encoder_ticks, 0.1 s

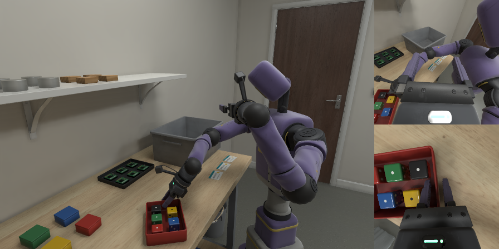R joints 80 5 -93 61 -137 66 75, 520 1 38, 60 -7 -79, -11 -99 0, 24. L joints 72 42 -16 102 -42 77 -24, 296 84 412, -16 -99 -7, -99 15 4, 68. Torso joints 402. Camera 638 738 561, -26 -92 -28, -96 27 -1
2957,2105,993,2745,487,2804,2902,24,2868,2531,1861,3210,1568,2927,1779,68,402

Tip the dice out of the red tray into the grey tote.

2950,2103,990,2740,482,2796,2906,24,2868,2531,1861,3210,1568,2927,1779,68,402
